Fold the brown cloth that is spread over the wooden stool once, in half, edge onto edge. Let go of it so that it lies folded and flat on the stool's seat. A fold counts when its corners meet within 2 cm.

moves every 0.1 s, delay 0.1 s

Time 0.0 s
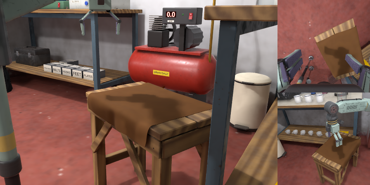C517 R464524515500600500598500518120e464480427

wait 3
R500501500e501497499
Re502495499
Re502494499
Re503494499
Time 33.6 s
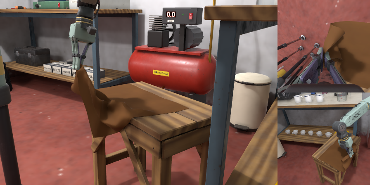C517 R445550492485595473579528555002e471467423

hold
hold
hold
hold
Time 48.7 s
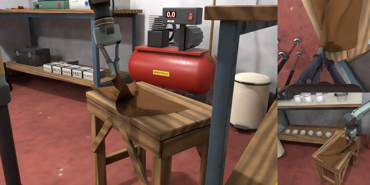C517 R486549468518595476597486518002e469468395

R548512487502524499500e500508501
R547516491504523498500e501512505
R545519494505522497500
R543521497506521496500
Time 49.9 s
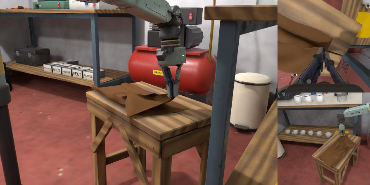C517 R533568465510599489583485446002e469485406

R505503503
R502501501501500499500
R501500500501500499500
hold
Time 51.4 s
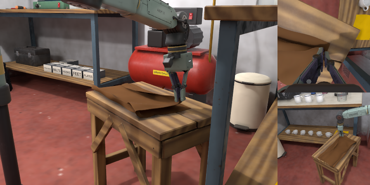C517 R538573467511599491581486444002e469488411

R504507502
R503505501
R502502500
hold
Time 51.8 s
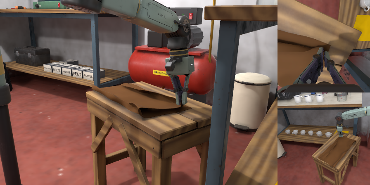C517 R539575467511599491581486444002e469490413

hold
hold
hold
R500500500500500500528
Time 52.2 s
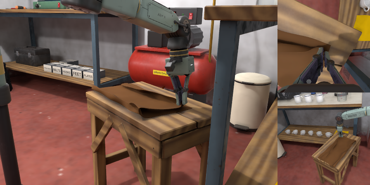C517 R539575467511599491581486444002e469490413

hold
hold
hold
hold
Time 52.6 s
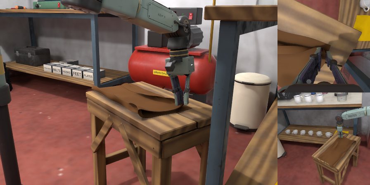C517 R539575467511599491581486444022e469490413

hold
hold
hold
R501500499
R502498499
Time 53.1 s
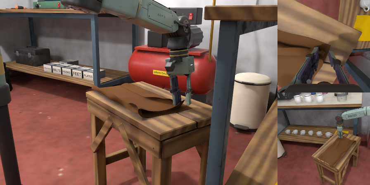C517 R539575467511599491581486444030e469490413

R504495497
R506491496
R507487494
R506482495500498500500
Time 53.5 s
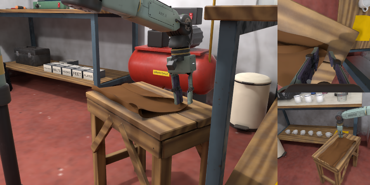C517 R541572466511599491581486444030e469488413

R502475497500494499500e502483487
R493470501500488498500e504479481
R483469505499480497470
R474473509498474497500
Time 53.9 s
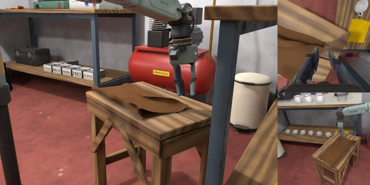C517 R540561465514599492587484454030e470481405

R467480513497469496500
R463489516496466496500e498487480
R461495517495466496500e498487485
R462498516495467496500e498489488
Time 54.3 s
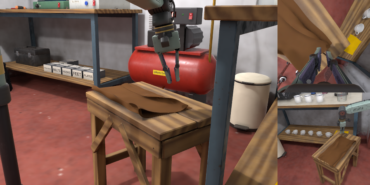C517 R526554471524597496597476497006e469475396

R467498514495472496500e499491493
R476499510496479497500
R486500506498488499500
hold
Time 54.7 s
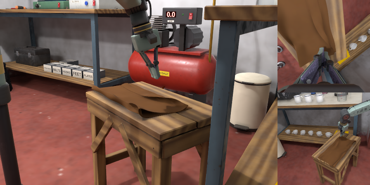C517 R514554476530595499590472534000e469472393

hold
hold
R503506499500497503500
R505513498499495505500
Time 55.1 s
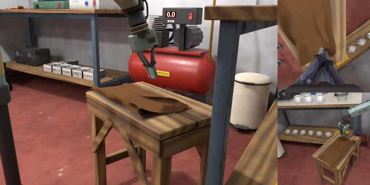C517 R513554477529596500589473536000e469473393

R509524496499491509500
R512532496499488511500
R512535495500489511500
R511533497500490510500
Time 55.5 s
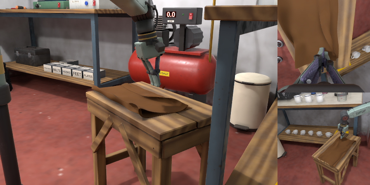C517 R517564475516599502586485548000e469481396

R509527500501492507500e500517514
R508522505501494504500e500513515
R507514510e501508517
R507508515500499501500
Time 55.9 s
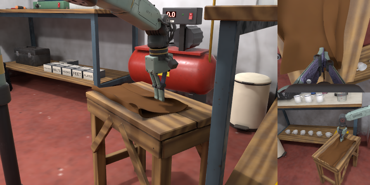C517 R521575476506600504582493557000e469487403

R505502519
R502501521
R498500524
R494500525
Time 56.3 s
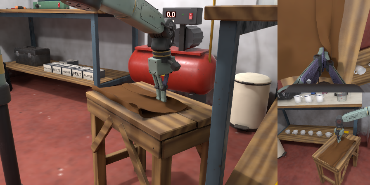C517 R523577484505600504582494557000e469488412

R489500526
R485500526e500498516
R483500527e499497514
R482499527e499498515
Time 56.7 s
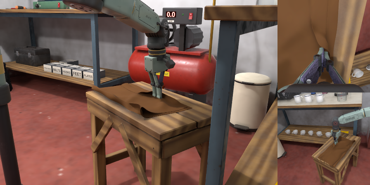C517 R518577494506600504582493557000e469488419

R481500527e498500516
R481500527501500499500e498500514
R481500527502500498500e499499514
R482500526502500498500e499500515
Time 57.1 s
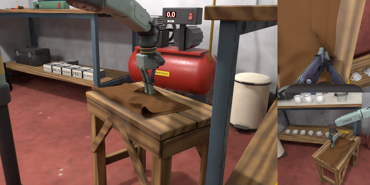C517 R510577506507600505582492557000e469488426

R482500528502499498500
R483500527502500498500
R482500527502500498500
R483500528501500498500
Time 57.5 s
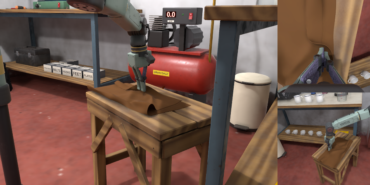C517 R503576517510599507581488557000e467489432

R483500529501500498500
R484500528
R484499528e493498525
R484498528
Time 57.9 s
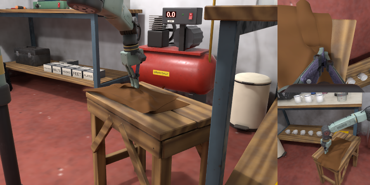C517 R496577529512599508581486557000e465489442

R487493525
R488488522501500499500
R491481514
R492475504502500498500
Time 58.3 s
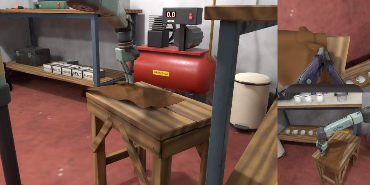C517 R491573539513599508581485557000e463487449

R489473489501500499500
R487472475e515479469
R484474466499500502500
R484476462
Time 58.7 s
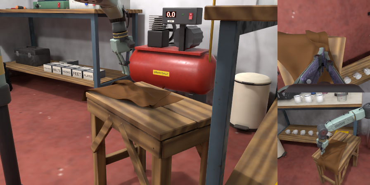C517 R486562533514599510581483556000e468480438

R487482469499500502500
R491488479
R495495489
R498499496499500501500
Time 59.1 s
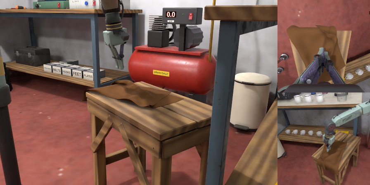C517 R481555522513599509581484557000e470476427

hold
R500500500
hold
hold
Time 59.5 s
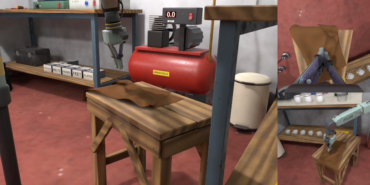C517 R481555522512599509581485557000e470476428

hold
hold
R507501495499500500500
R515501490498500499500
R528502482498500498500
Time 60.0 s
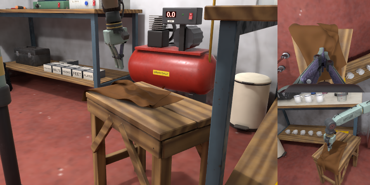C517 R484555520512599507581486557000e470476427

R537502476497500496500e502493487
R544502471497500496500
R547502469496500496500
R547504470496500496500
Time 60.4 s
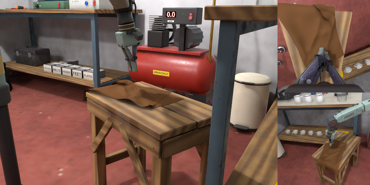C517 R501556508517598503580484558000e471475421

R546505472497500496500
R545508474498500496500e500502492
R543512477e500504497
R540516482499500499500
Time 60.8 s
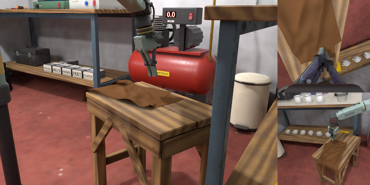C517 R519559497521598499579483558000e471476418

R538520485
R531522489
R524524492
R515525495
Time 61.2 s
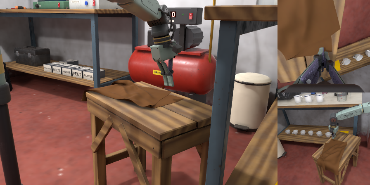C517 R533568492521598499580484558000e470483422

R508523498
R503518500
R501514500
R500510500
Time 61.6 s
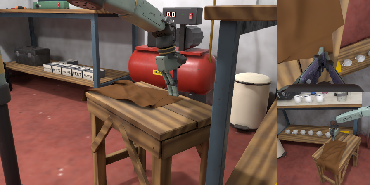C517 R535576491521598499579483558000e469488424

R500506500
hold
hold
hold
R500501500
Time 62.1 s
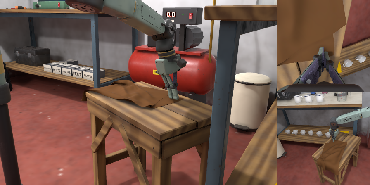C517 R535578491522598499579483558000e468489425

R500501499
R501501497
R502501493e502497496
R504501488
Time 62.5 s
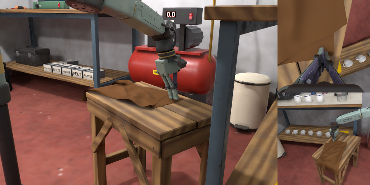C517 R535578490522598499579483558000e469489424

R505501484500501500500
R505501480501503500500
R505501477501504500500
R507501473501505500500
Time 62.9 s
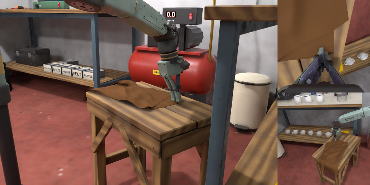C517 R538578482522598499581482555000e469488417

R507500473501506500500
R507500471501506500500e501497480
R506501473501506500500
R507500473501506500500
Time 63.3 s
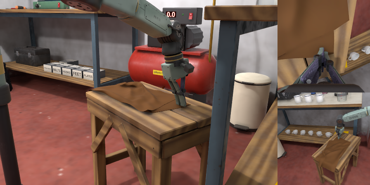C517 R540578470522598499586481548000e469488408

R506500475501505500500
R505501478501503500500
R505501482
R504500487
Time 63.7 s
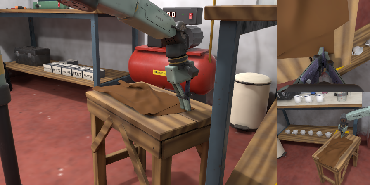C517 R542578461522598499588480544000e468488402

R502500491
hold
hold
hold
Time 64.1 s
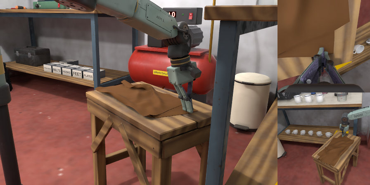C517 R543578459522598499588481544000e468488400

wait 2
R500496500
R500491500
R498482503e501486495
R494474507500499500500e502481494
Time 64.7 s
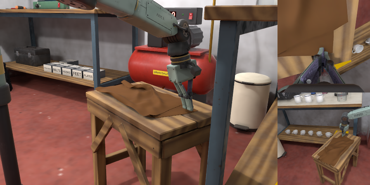C517 R543574459522598499588480544000e469485399

R486466513500497501500e502479493
R479463520501496502540e501479493
R472466530502495502540e501480497
R466472538502495502540e502484504
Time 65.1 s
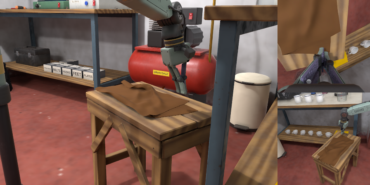C517 R535560467521598502586481548003e469477396

R462482545503495502540e503491511
R459489551504495502540e503497516
R458494553504495502540e503501521
R458496553504495501540e503501524
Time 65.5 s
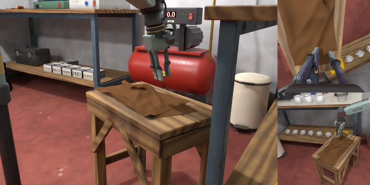C517 R518554487519598508582480553037e470474402

R459499551503496501540e502503526
R461501548502497501540e501503528
R465503543502498501535e501502531
R469505539
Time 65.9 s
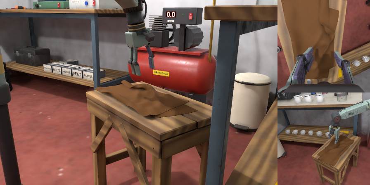C517 R502555507517598512580479556073e471475414

R477505529
R485502519
R493501509
hold
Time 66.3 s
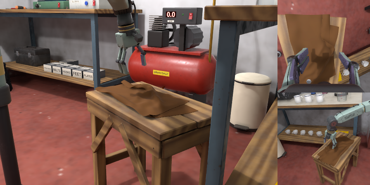C517 R495556516517598512580479556090e471476422

hold
hold
R495501503501502498460
R489503507502504495500
R480504514503508491500
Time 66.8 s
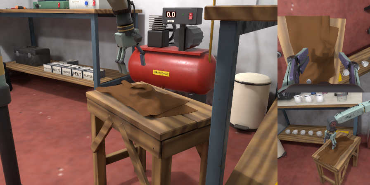C517 R494556517519597513581477554086e471477422

R475506519504510487500
R472508522505512485500
R473509523505513484500
R479512524505514484500e490508540
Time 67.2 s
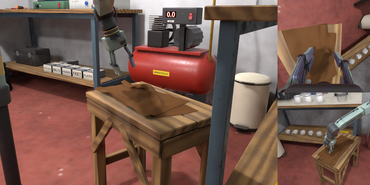C517 R484559525539591514582459540053e469478432

R487515523504514483500
R495517522504513484500
R499518520503511486500
R502517514502507491500
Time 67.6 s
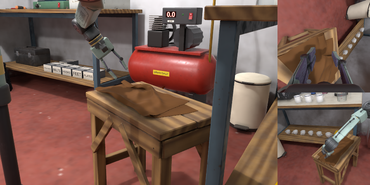C517 R479565535561579509576439522050e463485450

R503516509501504495500
R504512504
R503508502500501499500
R502504501
